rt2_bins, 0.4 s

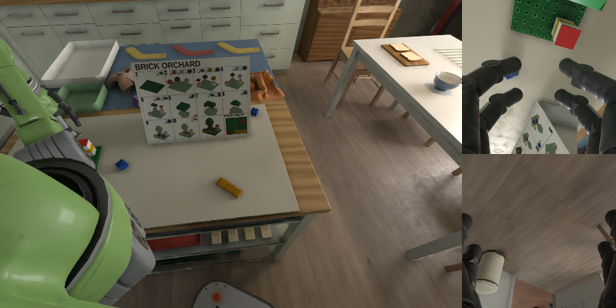R 157 -588 818, -6 -20 -98, 96 -27 0, 126, tips 18 -74 147, 18 74 147, -18 74 147, -18 -74 147. L 326 684 1034, 9 -7 -99, 66 75 1, 36, tips 18 27 147, 18 -25 147, -18 -25 147, -18 26 146. Base. Head 24 52. Camera 100 32 1515, 56 24 -79, 40 -92 0

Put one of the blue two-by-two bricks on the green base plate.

0 128 128 128 128 128 128 0 128 128 128 128 128 128 128 128 128 128 128 128 147 66 77 120 119 195 166 128 129 128 128 127 128 128 128 128 128 129 128 128 128 128 128 128
